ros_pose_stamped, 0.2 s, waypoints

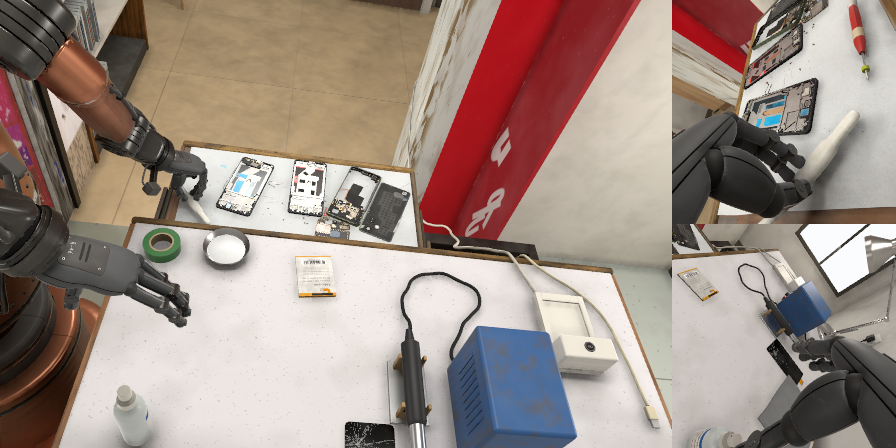R 450 -259 324, 0 0 -100, 100 9 0, 81, tips 13 -9 104, 19 104 97, 3 108 100, -12 105 96. L 428 179 28, 0 0 -100, -83 -55 0, 7, tips 13 -25 104, 21 -46 106, 4 -44 105, -8 -37 47. Camera 607 -564 836, 11 66 -75, 99 1 15
right_pose: {position: {x: 0.4499, y: -0.2589, z: 0.3237}, orientation: {x: 0.675, y: 0.738, z: 0.001, w: 0.000}}
right_gripper: {position: 0.0806}
right_thumb: {thumb_x: 0.0129, thumb_y: -0.0086, thumb_z: 0.1038}
right_index: {index_x: 0.0192, index_y: 0.1038, index_z: 0.0969}
right_middle: {middle_x: 0.0032, middle_y: 0.1076, middle_z: 0.1004}
right_ring: {ring_x: -0.0120, ring_y: 0.1049, ring_z: 0.0960}
left_pose: {position: {x: 0.4284, y: 0.1793, z: 0.0280}, orientation: {x: 0.882, y: -0.472, z: 0.000, w: 0.000}}
left_gripper: {position: 0.0073}
left_thumb: {thumb_x: 0.0126, thumb_y: -0.0249, thumb_z: 0.1041}
left_index: {index_x: 0.0205, index_y: -0.0456, index_z: 0.1055}
left_middle: {middle_x: 0.0044, middle_y: -0.0439, middle_z: 0.1052}
left_ring: {ring_x: -0.0083, ring_y: -0.0365, ring_z: 0.0467}

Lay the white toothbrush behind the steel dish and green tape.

right_pose: {position: {x: 0.4499, y: -0.2588, z: 0.3238}, orientation: {x: 0.675, y: 0.738, z: 0.000, w: 0.000}}
right_thumb: {thumb_x: 0.0120, thumb_y: -0.0085, thumb_z: 0.1041}
right_index: {index_x: 0.0192, index_y: 0.1053, index_z: 0.0957}
right_middle: {middle_x: 0.0032, middle_y: 0.1077, middle_z: 0.1003}
right_ring: {ring_x: -0.0119, ring_y: 0.1043, ring_z: 0.0958}
left_pose: {position: {x: 0.4361, y: 0.1817, z: 0.0323}, orientation: {x: 0.872, y: -0.489, z: 0.000, w: 0.000}}
left_gripper: {position: 0.0002}
left_thumb: {thumb_x: 0.0129, thumb_y: -0.0336, thumb_z: 0.1019}
left_index: {index_x: 0.0199, index_y: -0.0428, index_z: 0.1046}
left_middle: {middle_x: 0.0043, middle_y: -0.0375, middle_z: 0.1019}
left_ring: {ring_x: -0.0083, ring_y: -0.0366, ring_z: 0.0466}
